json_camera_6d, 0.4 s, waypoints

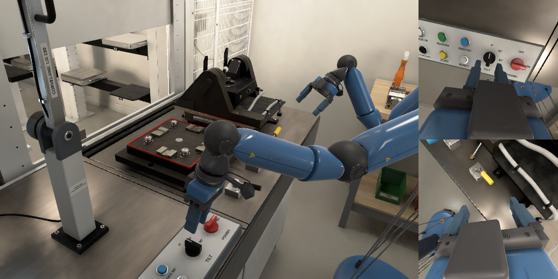R 411 -141 1313, -65 73 20, -47 -60 65, 94. L -31 192 732, -25 87 43, 47 -27 84, 33. Camera 653, 4 -87 -49
{"right": {"position": [0.411, -0.141, 1.313], "rotation": [-0.595, -0.328, -0.733, -0.469, -0.599, 0.649], "gripper": 0.094}, "left": {"position": [-0.031, 0.192, 0.732], "rotation": [-0.845, -0.413, 0.339, 0.471, -0.275, 0.839], "gripper": 0.033}}

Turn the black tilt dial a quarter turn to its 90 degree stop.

{"right": {"position": [0.411, -0.140, 1.315], "rotation": [-0.595, -0.327, -0.734, -0.470, -0.599, 0.648], "gripper": 0.094}, "left": {"position": [-0.039, 0.253, 0.760], "rotation": [-0.852, -0.389, 0.351, 0.477, -0.298, 0.827], "gripper": 0.033}}
